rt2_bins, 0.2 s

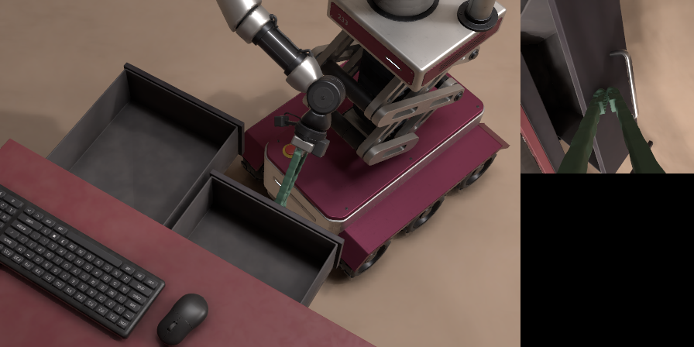R 518 152 625, 63 21 -74, -70 -24 -67, 0. Camera 1134 773 2198, -34 -38 -86, -77 64 2

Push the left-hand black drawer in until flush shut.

0 139 131 128 128 128 128 255
